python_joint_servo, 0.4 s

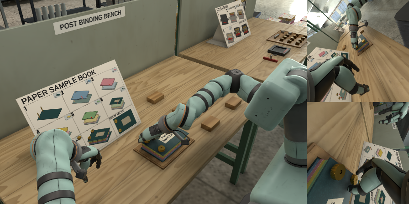R joints 109 43 -79 109 68 -80 52, 591 19 59, 50 -29 -82, 50 87 0, 21, tips 13 15 104, 13 63 105, 5 36 62. L joints 78 81 -38 91 147 -96 -15, 564 286 129, 0 0 -100, -26 97 0, 29, tips 12 -11 105, 13 -67 105, 5 -37 62. Torso joints 104. Base. Camera 98 558 711, 54 -63 -55, -75 -66 1
right.servo_j([1.894, 0.749, -1.386, 1.897, 1.193, -1.404, 0.916])
right.gripper.move(0.021)
right.move_thumb(0.013, 0.015, 0.104)
right.move_index(0.013, 0.063, 0.105)
right.move_middle(0.005, 0.036, 0.062)
left.servo_j([1.368, 1.419, -0.660, 1.585, 2.573, -1.679, -0.269])
left.gripper.move(0.029)
left.move_thumb(0.012, -0.011, 0.105)
left.move_index(0.013, -0.067, 0.105)
left.move_middle(0.005, -0.037, 0.062)
torso.move(0.104)
base.move(0.000, 0.000, 0.000)

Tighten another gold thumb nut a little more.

right.servo_j([1.894, 0.753, -1.385, 1.904, 1.194, -1.407, 0.919])
right.gripper.move(0.011)
right.move_thumb(0.013, 0.023, 0.105)
right.move_index(0.013, 0.055, 0.105)
right.move_middle(0.005, 0.036, 0.061)
left.move_middle(0.005, -0.037, 0.061)
